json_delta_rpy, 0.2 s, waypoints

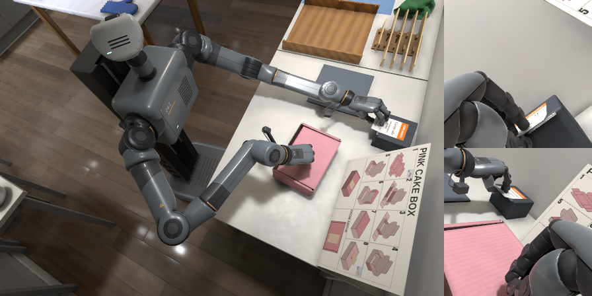R 590 -36 915, 7 24 -97, 93 33 14, 0, tips 17 42 123, 24 51 124, 6 49 123, -14 43 56. L 841 190 881, 68 -14 -72, -70 15 -70, 7, tips 17 -36 123, 25 -58 125, 6 -60 125, -13 -41 66. Base. Camera 563 -433 1768, -28 37 -89, 93 32 -17

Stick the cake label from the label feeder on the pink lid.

{"right": {"position": {"x": 0.5, "y": 0.1, "z": -0.4}, "thumb": {"thumb_x": 1.4, "thumb_y": 11.5, "thumb_z": -4.3}, "index": {"index_x": -1.0, "index_y": -6.6, "index_z": -2.8}, "middle": {"middle_x": 0.0, "middle_y": -3.9, "middle_z": -2.1}, "ring": {"ring_x": 0.1, "ring_y": 0.2, "ring_z": 0.2}}, "left": {"position": {"x": 0.6, "y": 0.0, "z": -2.2}, "rotation": {"roll": 0.0, "pitch": 0.2, "yaw": 0.0}, "grip": 0.00, "thumb": {"thumb_x": 0.0, "thumb_y": -5.4, "thumb_z": -1.3}, "index": {"index_x": -0.9, "index_y": 7.0, "index_z": -2.1}, "middle": {"middle_x": 0.0, "middle_y": 4.7, "middle_z": -1.1}, "ring": {"ring_x": 0.0, "ring_y": 0.0, "ring_z": -2.9}}}
